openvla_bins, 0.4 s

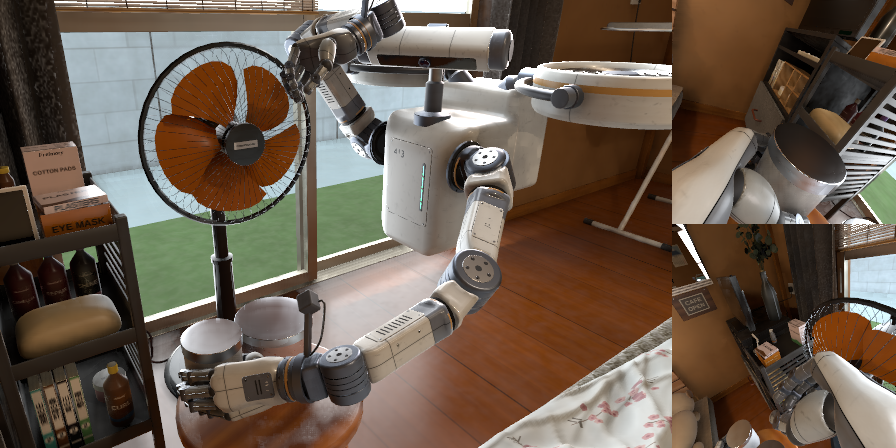R -58 -231 825, -23 87 -43, -96 -14 23, 8, tips 15 35 124, 21 58 125, 4 58 125, -13 59 122, -27 61 109. L -181 219 748, -53 11 84, 82 -16 54, 77, tips 16 -4 125, 20 -96 125, 3 -96 125, -13 -93 121, -27 -92 108. Camera 885, 1 -92 -39

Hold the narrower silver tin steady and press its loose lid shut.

128 128 128 128 128 128 21 128 128 128 128 128 128 128 128 128 128 128 128 128 128 128 131 61 112 128 128 128 165 128 128 128 128 128 128 128 128 128 128 128 128 128 128 128
